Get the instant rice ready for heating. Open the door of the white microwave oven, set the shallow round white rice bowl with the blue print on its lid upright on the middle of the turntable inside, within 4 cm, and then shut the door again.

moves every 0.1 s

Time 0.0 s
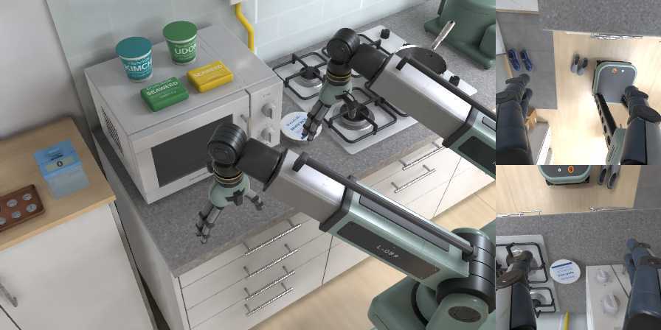C548 R555724484500600500415500447126t500425646i512574647m488574647e575672472 L491725407500600500585500552126t500575645i512426647m488426647e513673399

R501499500 L501499501t500499500i500501500m500501500
R505499507 L503500508502500501500t500488500i500512500m500512500
R512499518 L506503519504500503500i500512500m500512500
R522500533 L510506535508500505500t500489500i500511500m500511500
R532501545 L514509550511500507500t500493500i500511500m500511500
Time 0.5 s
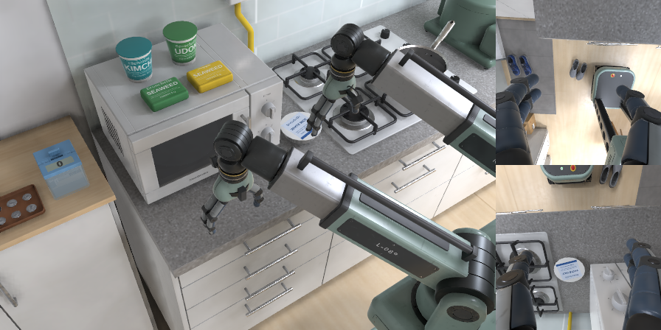C548 R559724491500600500415500447126t500425646i512574647m488574647e578672476 L493726414496600505585501552106t500562646i512439647m488439647e515674401

R539501551 L517510560514500508500t500494500i500511500m500511500
R543500553 L518511564515500509500t500495500i500511500m500511500
R546499552 L518512565516500510500t500494500i500511500m500511500
R548499551 L519512565516500510500t500493500i500511500m500511500
R549499550 L518513565516500510500t500492500i500511500m500511500
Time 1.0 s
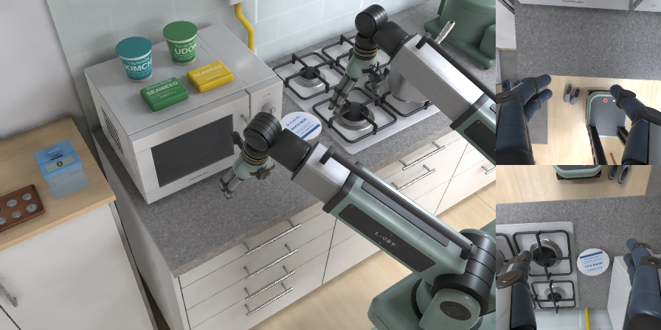C548 R577725512500600500415499447126t500425646i512574647m488574647e593672494 L500731440483595525585501553079t500553646i512456647m488456647e528681412

R550500549 L517513565516500510500t500491500i500512500m500512500
R551501547 L516514565516501509500t500491500i500510500m500510500
R554502544 L517513565516501509500t500491500i500505500m500505500
R556501542 L517513564516500509500t500492500i500504500m500504500
R558501540 L517512561515500509500t500490500
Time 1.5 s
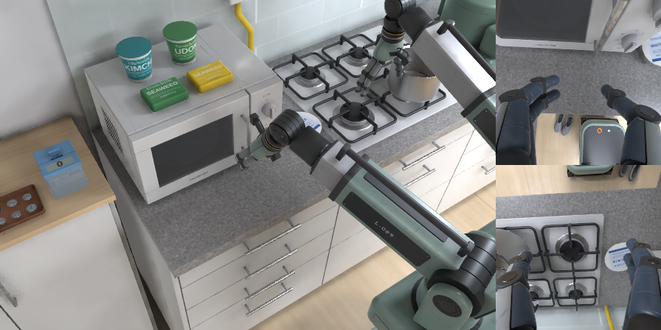C548 R599725531499600500415499447126t500425646i512574647m488574647e611672510 L506737468472585545585500552056t500540646i512467647m488467647e540690423

R557500537 L514509552513500508500t500493499i500508499m500508499
R556499533 L511506540510500506500i500501500m500501500
R548498526 L506503526507500504500t500491498i500506499m500506499
R538497519 Lt500499500i500497500m500497500
R524497511 L501500505
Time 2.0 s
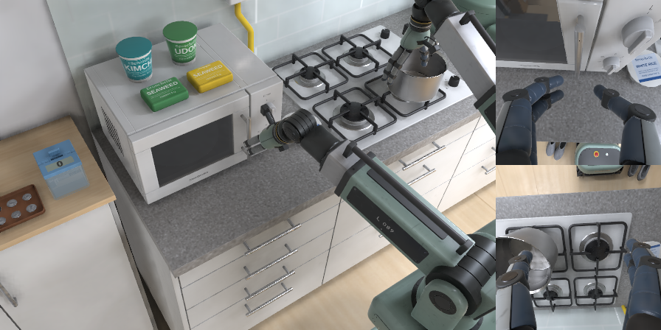C548 R619725543499600500415499447126t500425646i512574647m488574647e628672521 L509739482466577554585500553043t500531645i512471646m488471646e546697430

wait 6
L500499499
hold
hold
hold
L494500510
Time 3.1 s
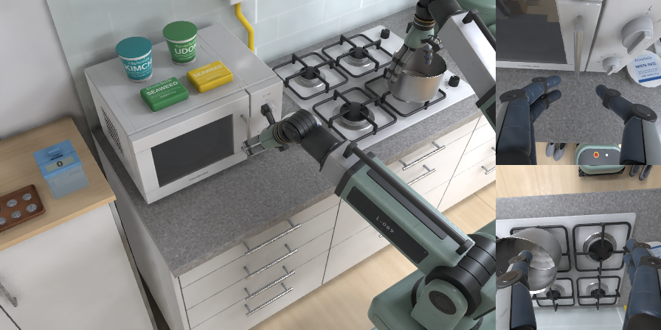C548 R621725544500600500415500447126t500425646i512574647m488574647e631672522 L510739482466577555585500552047t500533645i512468647m488468647e547697430

L488502520
R500499500 L482505531
L479506535
L480505532
L483503526
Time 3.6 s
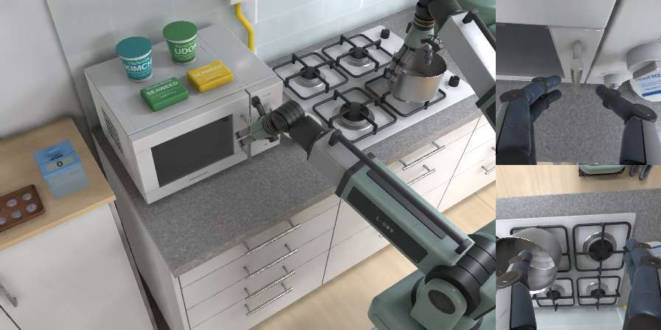C548 R621725544500600500415500447126t500425646i512574647m488574647e631672522 L503741493466577554585500552047t500533645i512468647m488468647e540698441

L490502515
hold
L499499502
hold
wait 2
Lt500495500i500505500m500505500
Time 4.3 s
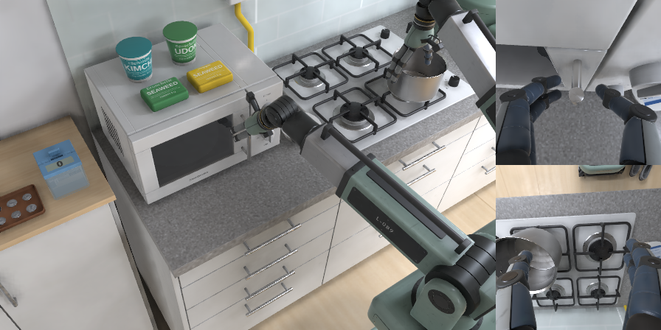C548 R621725544500600500415500447126t500425646i512574647m488574647e631672522 L500741497466577555585500552047t500533645i512468647m488468647e537698445

hold
Lt500495500i500505500m500505500
Lt500495500i500505500m500505500
Lt500495500i500505500m500505500
Lt500495500i500505500m500505500
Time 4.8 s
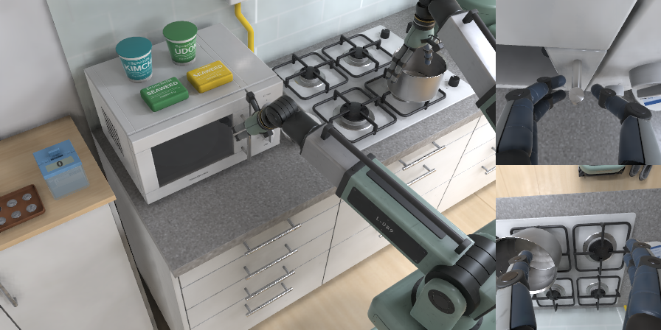C548 R621725544500600500415500447126t500425646i512574647m488574647e631672522 L500741497466577555585500552034t500526645i512475646m488475646e537698445

Lt500495500i500505500m500505500
Lt500495500i500505500m500505500
Lt500495500i500505500m500505500
Lt500495500i500505500m500505500
Lt500495500i500505500m500505500
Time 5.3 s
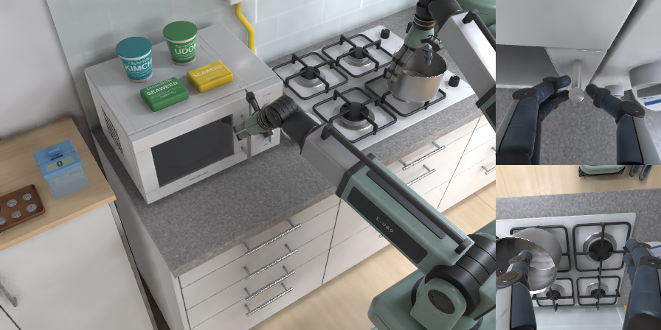C548 R621725544500600500415500447126t500425646i512574647m488574647e631672522 L500741497466577555585500552018t500518645i512483647m488483647e537698445

Lt500495500i500505500m500505500
Lt500495500i500505500m500505500
Lt500496500i500505500m500505500
Lt500497499i500502499m500503499
Lt500491495i500506496m500508496
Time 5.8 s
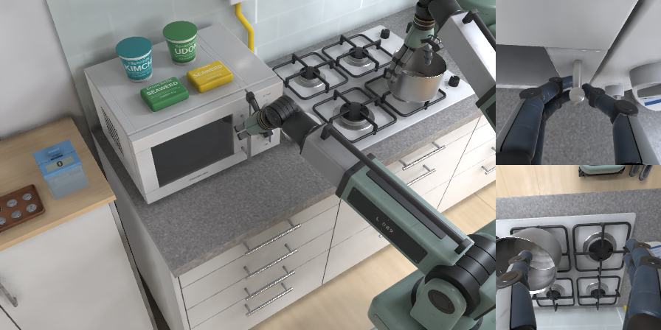C548 R621725544500600500415500447126t500425646i512574647m488574647e631672522 L500741497466577555585500552007t500512645i512489647m488487647e537698445

L501499499500501501500t500485492i500511495m500513494
L502499496500502501500i500510496
L505499492500503500500t500490494i500508496m500514493
L507499486500505500500t500493496i500506497m500512494
L509499480500507499500t500492496i500507497m500514494
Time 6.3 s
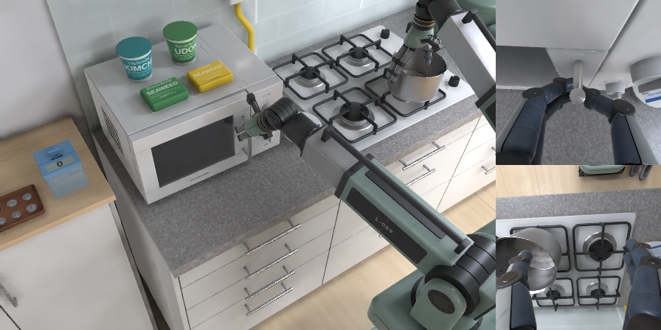C548 R621725544500600500415500447126t500425646i512574647m488574647e631672522 L501742495467576556587501550000t500503640i512496643m488490645e537699442

L510498476500508500500m500513495
L510498475500508500500t500492496
L509498479500507500500t500493497i500507498
L507499484500506499500t500494498i500506498m500507497
L499499504500499500500t500495498i500505498
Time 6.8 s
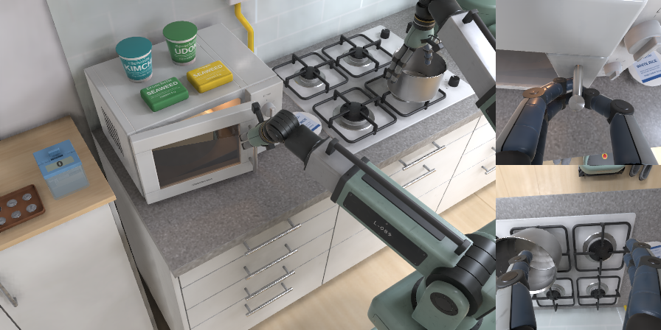C548 R621725544500600500415500447126t500425646i512574647m488574647e631672522 L504741486473576559591501540000t500501641i512496644m488494645e538699433

Lt500494498i500506498
Li500506498m500508497
Lt500494497
Li500507498m500509497
L501499497500501500500t500512504i500492503m500493502
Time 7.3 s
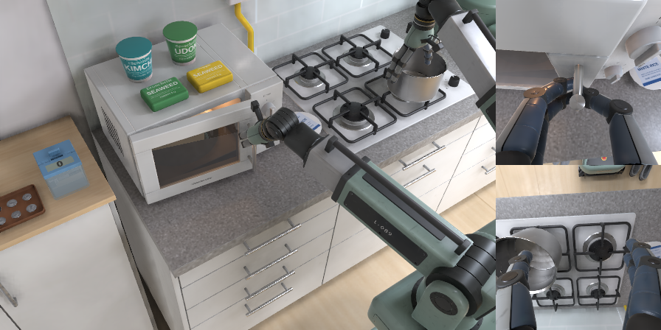C548 R621725544500600500415500447126t500425646i512574647m488574647e631672522 L503741488472576558590501543000t500502642i512496644m488494645e538699435

L504500487500504500500m500491502
L507500475500508499500m500490502
L509500460500513499500m500495501
L510499449499517499500m500500499
L509500440499519500500m500502499
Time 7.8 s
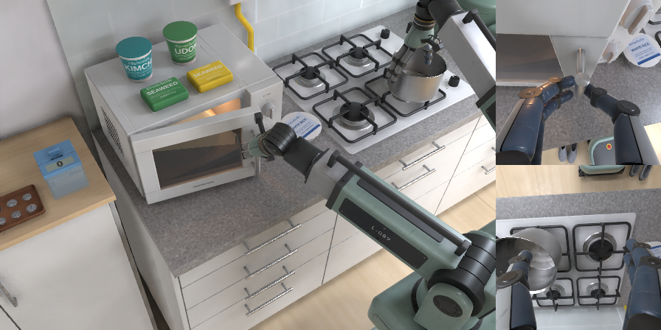C548 R621725544500600500415500447126t500425646i512574647m488574647e631672522 L507742475481577561596501528010t500515646i512488647m488486647e537699424

L506499435499520500500
L502499433499520500500t500498499
L497498432499520500500m500501500
L491498432499519500500
L485497432499518499500t500497499
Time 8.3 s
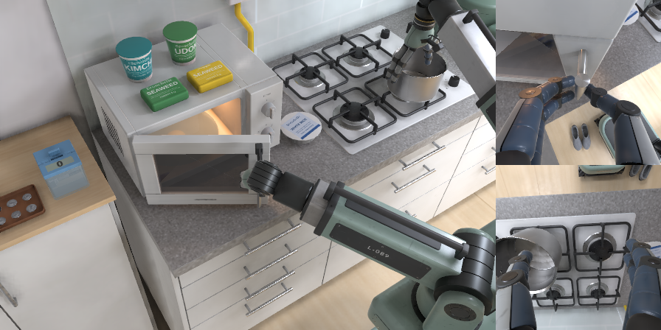C548 R621725544500600500415500447126t500425646i512574647m488574647e631672522 L507741447499577564600501501010t500515646i512488647m488488646e531699401

L480498432499517499500
L476499433499516500500
L472499436499515500500t500496499
L468499439499514500500t500495499
L463498442498513500500t500495498
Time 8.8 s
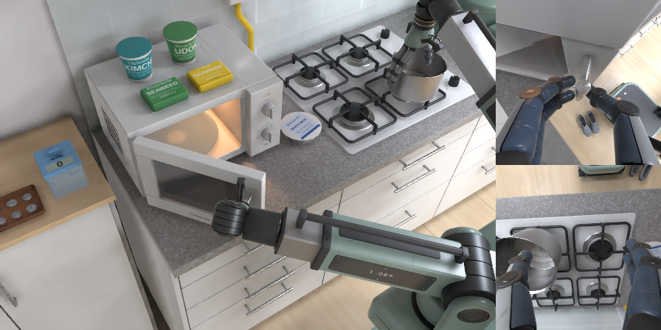C548 R621725544500600500415500447126t500425646i512574647m488574647e631672522 L497741421513578562598501479008t500513646i512488647m488488646e515698382

L460498444498511500500
L456498447498510500500t500499500
L455499452498509500500t500502501
L456500459498508500500
L461501468499506501500
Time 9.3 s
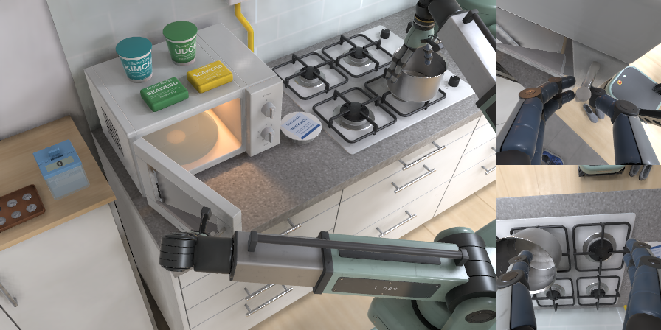C548 R621725543500600500415500447126t500425646i512574647m488574647e631672522 L481741402520579558594500467007t500512645i512488647m488488646e493696367

L470501477499505501500
L479500485
L488500492
hold
L499499499
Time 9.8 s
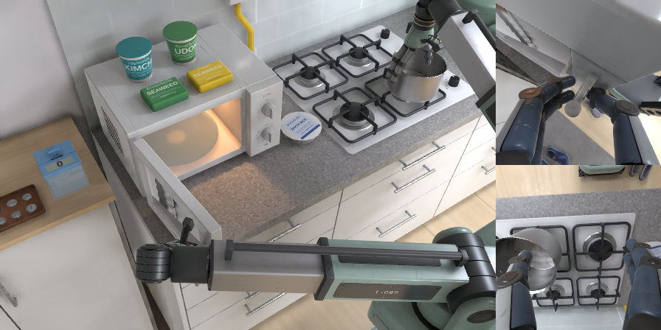C548 R621725543500600500415500447126t500425646i512574647m488574647e631672522 L472742395522579557593501462008t500513645i512488647m488488646e483696362

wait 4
L501499501
hold
hold
hold
L500499500t500503500i500498500m500498500
L500499498t500515500i500486500m500486500
L497499491i500486500
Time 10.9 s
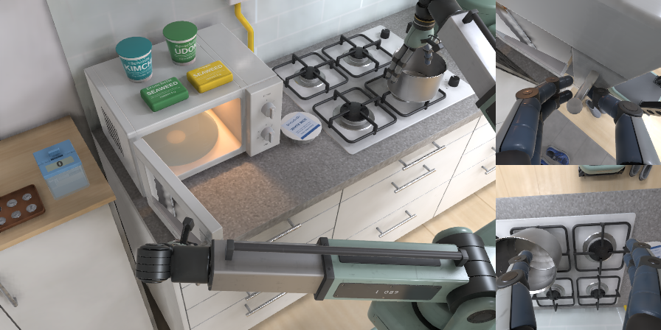C548 R621725543500600500415500447126t500425646i512574647m488574647e631672522 L472741395522579557593501463022t500520646i512482647m488481646e483696362

L495498482
L495495469498496500500
L498490460496492501500
L510484461493486502500
L523479468491482503500
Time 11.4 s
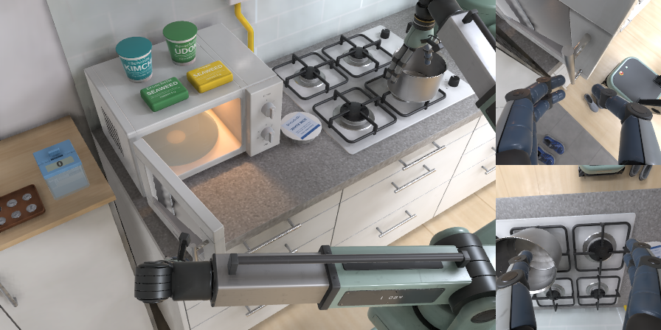C548 R621725543500600500415500447126t500425646i512574647m488574647e631672522 L472738382515582555596500472036t500527645i512474647m488474646e485693352

L536477482489480502500
L545476495488479502500
L553477510487479501500
L557477521487479501500
L557479531487479500500
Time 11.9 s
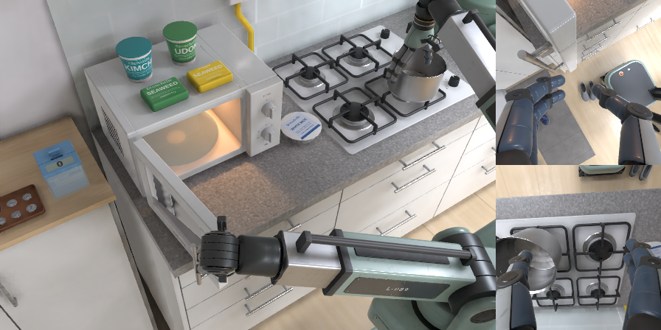C548 R621725543500600500415500447126t500425646i512574647m488574647e631672522 L491729382498591541600501502036t500527645i512474647m488474646e512683357

L554482539488480499500
L547486549489481498500
L539489557490482497500
L530493564492482497500
L522497568494483497500
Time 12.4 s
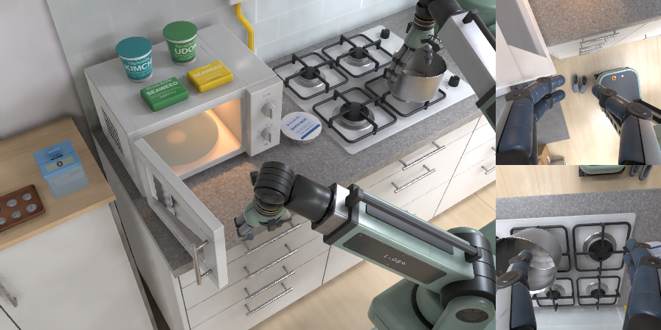C548 R621725544500600500415500447126t500425646i512574647m488574647e631672522 L508724403491596525596501529037t500527645i512474647m488474646e534677380

L518502569497484498500
L517506569499484499500
L518511568501484500500
L519514567502484501500
L520516567503485502500
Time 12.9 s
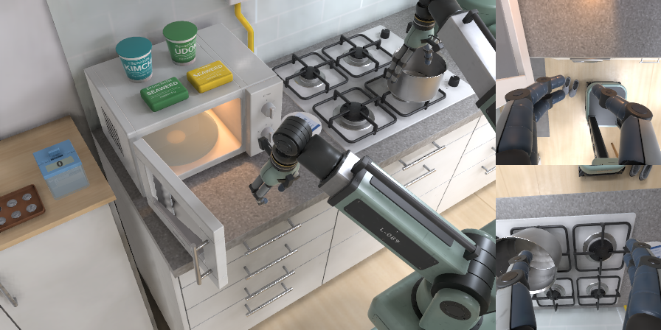C548 R621725544500600500415500447126t500425646i512574647m488574647e631672522 L516728432487597521586501550037t500527645i512474647m488474646e542679405

L520518567504485502500
L519519567505485502500
L518520567505485503500
L519521567505485503500
L520523567505485503500
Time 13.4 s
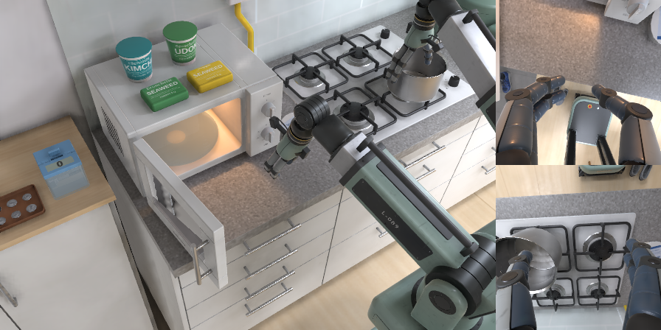C548 R621725544500600500415500447126t500425646i512574647m488574647e631672522 L523737460478595522573501568037t500527645i512474647m488474646e551686426

L520523565505485504500
L519523563505485504500
L519522563504486505500
L519522565504486504500
L520522567504486505500
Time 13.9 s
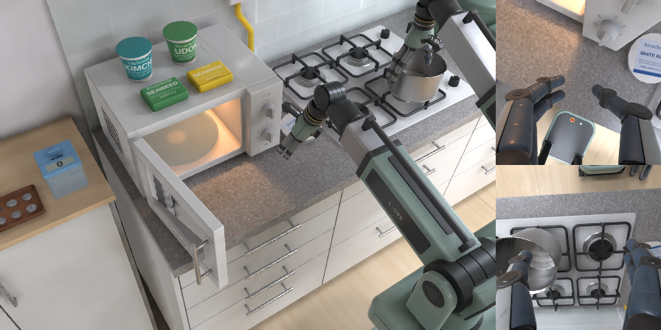C548 R621725544500600500415500447126t500425646i512574647m488574647e631672522 L531746487468592522557501582037t500527645i512474647m488474646e561694449

L520522567504485505500
L521522565504485505500
L522522564504485505500
L522523564504485505500
L521524566503486506500
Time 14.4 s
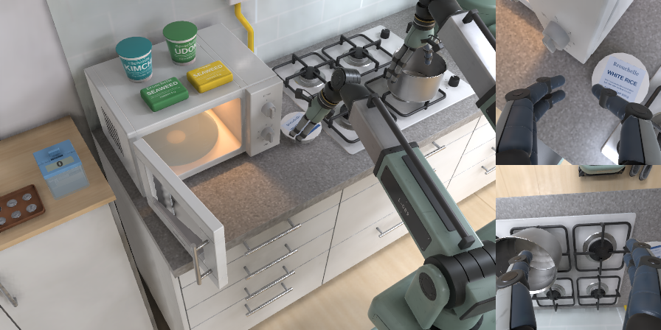C548 R621725544500600500415500447126t500425646i512574647m488574647e631672522 L539756514457589518538500592037t500527645i512474647m488474646e571703476

L519523564503486506500
L518521560503487505500
L514517547502489504500
L511511534502492503500
L506506519
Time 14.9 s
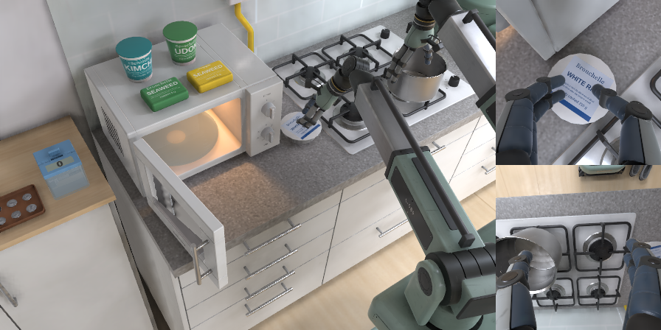C548 R621725544500600500415500447126t500425646i512574647m488574647e631672522 L545764535449585512522500597037t500527645i512474647m488474646e581712502

hold
hold
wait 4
L499499499
hold
hold
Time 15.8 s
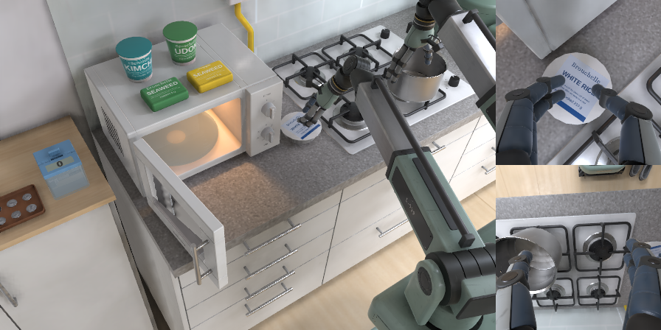C548 R621725544500600500415500447126t500425646i512574647m488574647e631672522 L546764536449585512522499598037t500527645i512474647m488474646e581712504

Lt500504501i500496501m500496501
Lt500523503i500477503m500476503
Lt500549496i500452497m500450497
Lt500563484i500435484m500435484
Lt500552478i500451483
Lt500530482i500467482m500469483
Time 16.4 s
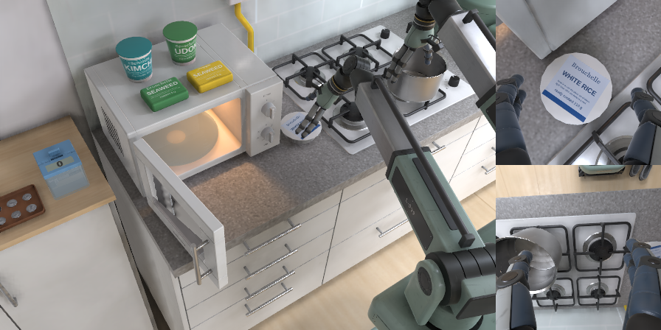C548 R621725544500600500415500447126t500425646i512574647m488574647e631672522 L546764536449585512522499598126t500590636i512412639m488412638e581713504

hold
Lm500493495
hold
hold
L497508500500498500500t500489509i500513508m500513508
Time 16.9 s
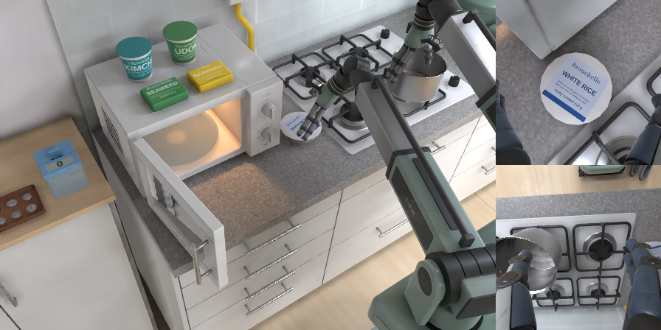C548 R621725544500600500415500447126t500425646i512574647m488574647e631672522 L546764536449585512522499598126t500602626i512398629m488398629e581712504

L495516501500496500500t500495503i500504503m500504503
L493524501500495500500t500497503i500503502m500503502
L494525502500495500500t500496504i500503502m500503501
L496524501t500497503i500504501m500503501
L498521501500498500500t500494504m500503501
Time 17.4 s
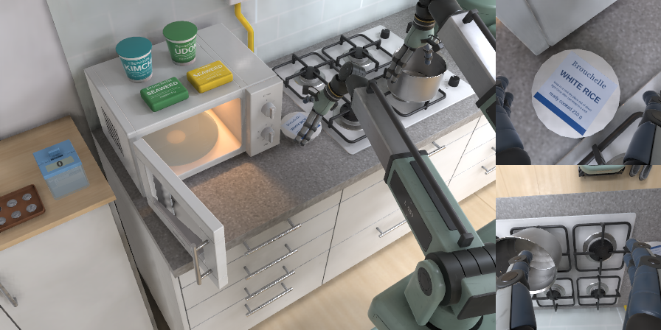C548 R621725544500600500415500447126t500425646i512574647m488574647e631672522 L544773537448585509516499599126t500593634i512407634m488407634e580720506

L499518500i500503501m500504502
L499513500t500494504i500503502m500503502
L500508499t500485508i500510506m500510506
L500504499t500498501i500503502m500504502
Lt500491504i500509505m500511505
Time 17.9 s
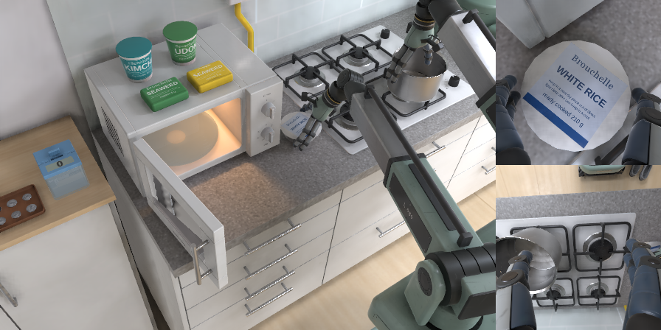C548 R621725544500600500415500447126t500425646i512574647m488574647e631672522 L543778537448585509515499599126t500582640i512414638m488414638e580725506

L500499500t500508496i500497499m500497499
hold
hold
hold
Lt500495504i500505504m500506504
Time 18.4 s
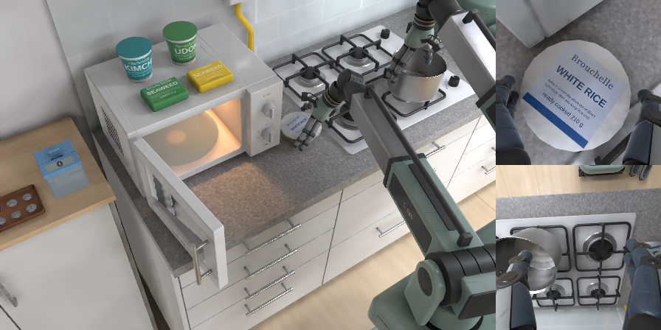C548 R621725544500600500415500447126t500425646i512574647m488574647e631672522 L543778537448585509516499599126t500589636i512412638m488411638e580725507

Lt500495504
Lt500494504i500506504m500507504
Lt500493504i500507504m500506504
Li500507504m500505503
Li500506503m500499500
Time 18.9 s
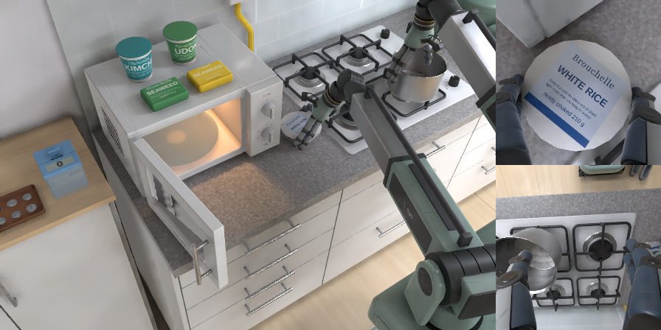C548 R621725544500600500415500447126t500425646i512574647m488574647e631672522 L543778537448585509516499599126t500580643i512421644m488420643e580725507

Lt500497502i500506503m500499499
Lt500497502i500505502
Lt500497502i500499500
Lt500496502i500504502m500505503
Lt500482505i500515505m500516506
Lt500469507i500528507m500526508
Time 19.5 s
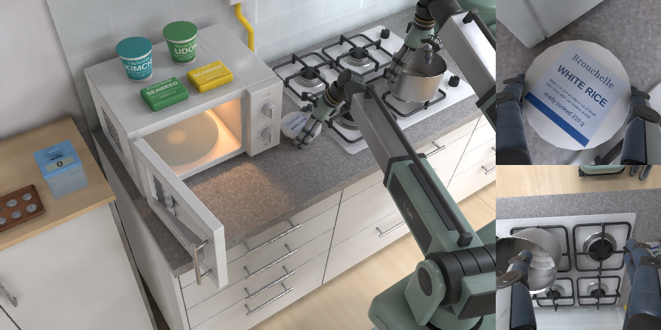C548 R621725544500600500415500447126t500425646i512574647m488574647e631672522 L543778537448585509516499599126t500576645i512424645m488422644e580724507

Lt500466506i500531507m500527507
Lt500464507i500534507m500527508
Lm500525507
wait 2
L499499498
L499495496
L499490493
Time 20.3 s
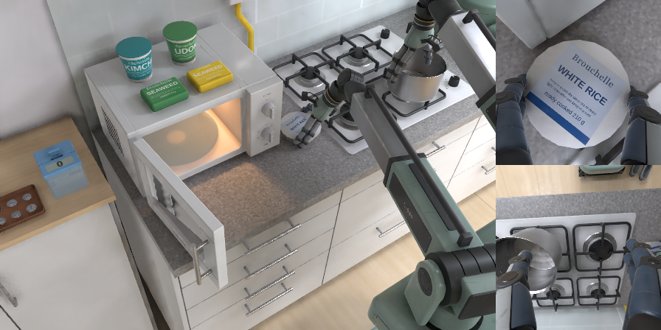C548 R621725544500600500415500447126t500425646i512574647m488574647e631672522 L543778536448585509516500599126t500574646i512426646m488427646e580724506

L499485491
L500484491
L500485492
L500489495i500534506m500523506
L500493497
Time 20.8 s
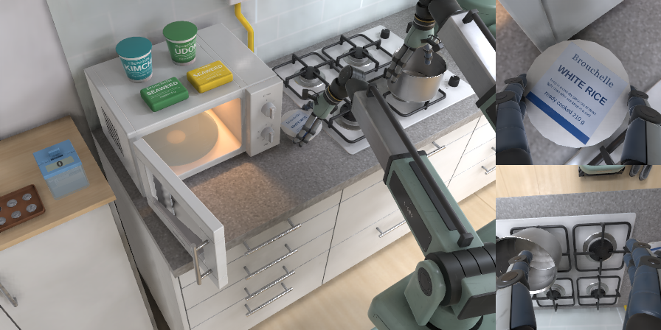C548 R621725544500600500415500447126t500425646i512574647m488574647e631672522 L543773534448585509516499599126t500574646i512427646m488427646e580720503

hold
hold
hold
L504498494500501500500
L508498487500503500500
L514497476500506500500
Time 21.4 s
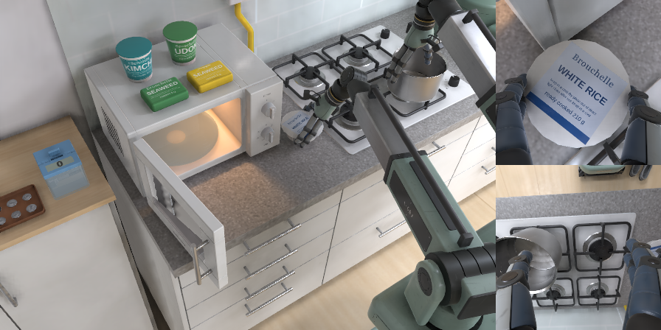C548 R621725544500600500415500447126t500425646i512574647m488574647e631672522 L545772531448585510517499598126t500574645i512427646m488428646e580719501

L516496466500508500500
L515495455500510500500
L509494446500512500500
L499493440500514500500i500535506m500521506
L488493437500514500500
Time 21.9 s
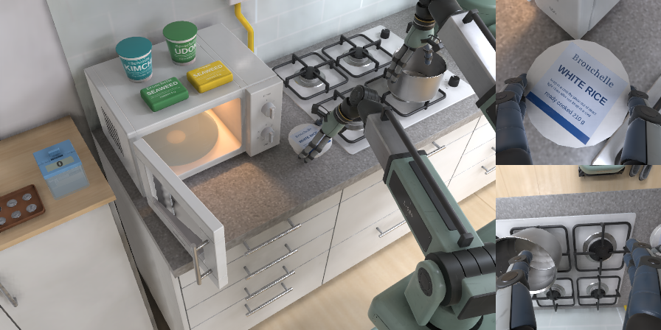C548 R621725544500600500415500447126t500425646i512574647m488574647e631672522 L548770512450585518533499594126t500574645i512427646m488427646e584718478

L476493439500514500500
L467493442499513500500
L460492447499513500500
L454490452499513500500
L449489459500513500500
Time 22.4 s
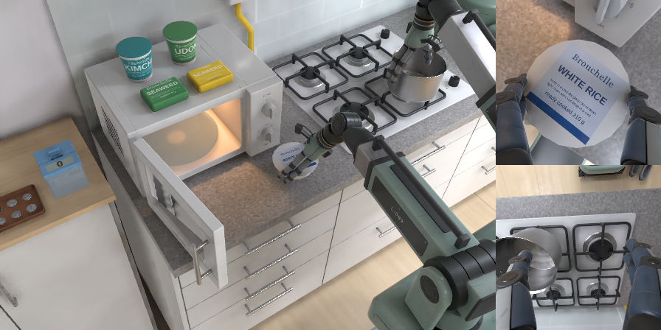C548 R621725544500600500415500447126t500425646i512574647m488574647e631672522 L533768489455585527551499586126t500574645i512427646m488427646e572716451

L445487465500512500500
L442487472500512500500
L439487477500512500500
L437487483500512501500
L435486486500512501500
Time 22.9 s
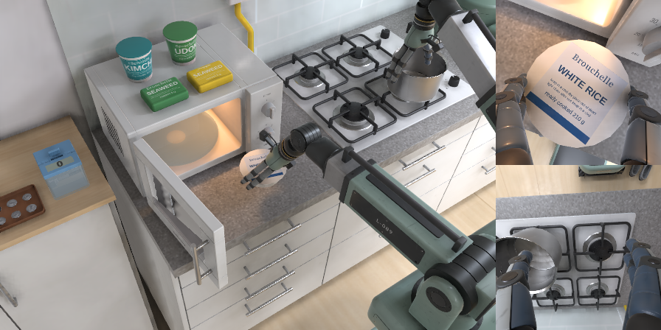C548 R621725544500600500415500447126t500425646i512574647m488574647e631672522 L512763480460585534564499577126t500574645i512427646m488427646e551712438

L435487490500512501500i500536507m500520506
L435487492500511501500
L438488495500511501500
L443489498500510501500
L453494506501508501500
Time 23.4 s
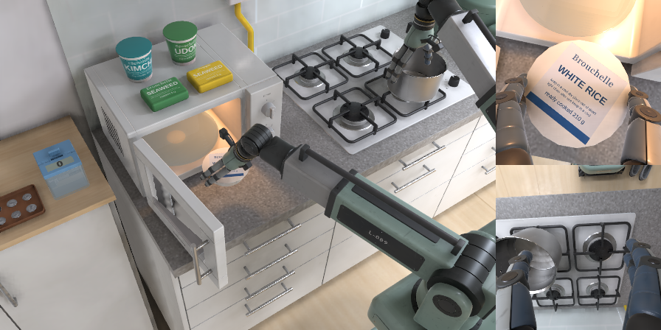C548 R621725544500600500415500447126t500425646i512574647m488574647e631672522 L483759477467585541577500564126t500574646i512427646m488427646e525708436

L462499514502505502500
L472504520503502502500
L478507522
L482508523
L484508523i500537506m500519505
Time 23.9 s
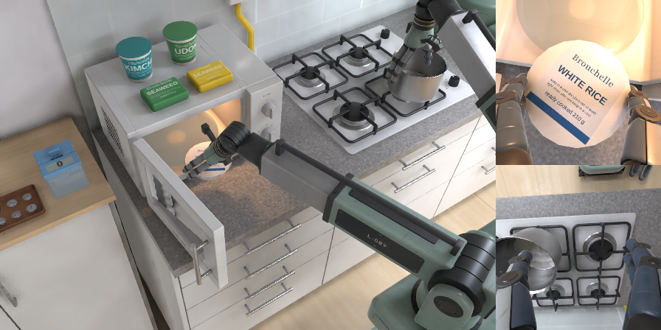C548 R621725544500600500415500447126t500425646i512574647m488574647e631672522 L473761484466583544579499562126t500574646i512427646m488427646e512710442

L483507523
L483506523
L482503523
L483501523
L483499522
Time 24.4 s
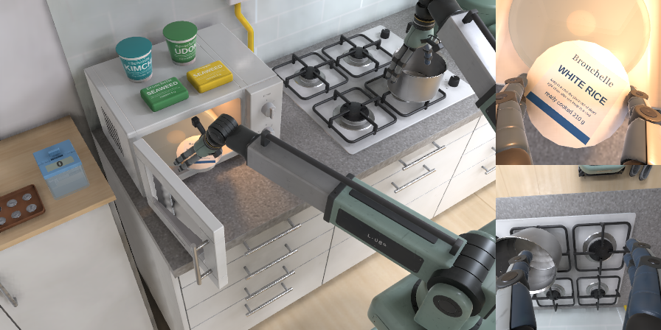C548 R621725544500600500415500447126t500425646i512574647m488574647e631672522 L464764495466583544579499562126t500574646i512427646m488428646e505713451

L485499521
L488500517
L492501512
L494502508i500538506m500517505
L496502506
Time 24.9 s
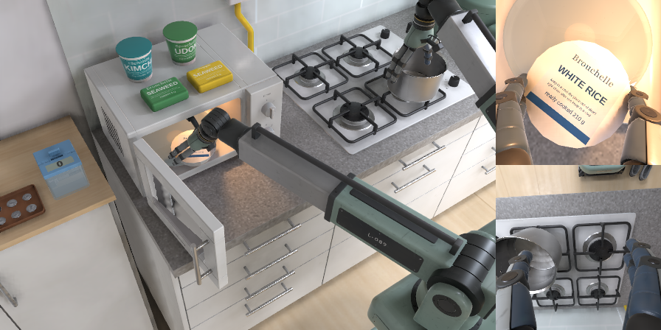C548 R621725544500600500415500447126t500425646i512574647m488574647e631672522 L460764501466583544579499562126t500574645i512427646m488428646e500713458

L497501504
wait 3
Lt500472506i500529506m500513504
L500500500t500491503i500510503m500504502
Lt500501500i500499500m500499500
Lt500503499i500497499m500498500
Lt500504498i500496498m500497499
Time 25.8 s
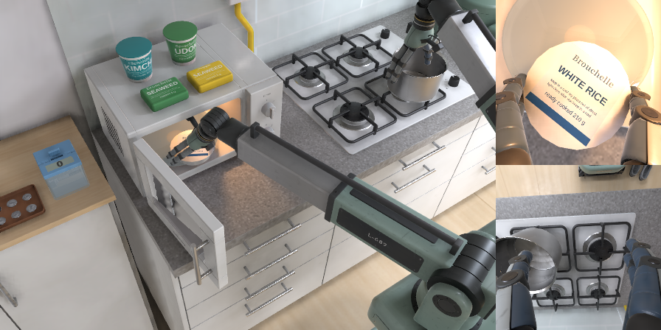C548 R621725544500600500415500447126t500425646i512574647m488574647e631672522 L459765502466583544579500562126t500577644i512424645m488424645e499714459

Lt500514491i500486491m500485492
Lt500515489i500486490m500485490
Lt500509493i500491494m500489493
Lt500502499m500498498
Li500500501
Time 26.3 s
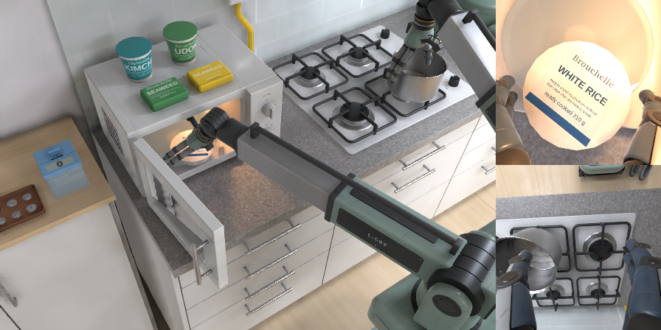C548 R621725544500600500415500447126t500425646i512574647m488574647e631672522 L459765502466583544579499562126t500591635i512411637m488410636e499714459

hold
Lt500499501m500502501
L502499498501500500500i500501500m500501501
L507499492503500502500
L513499484505500503500
L519498475508499505500
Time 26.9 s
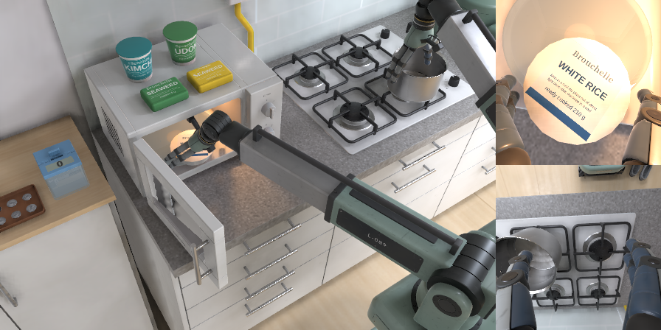C548 R621725544500600500415500447126t500425646i512574647m488574647e631672522 L460765501465582545579499562126t500589637i512412638m488412638e501715455

L522497470511498506500
L523497469512497506500
L523496470512497506500
L519497475510497505500
L515498481508498504500
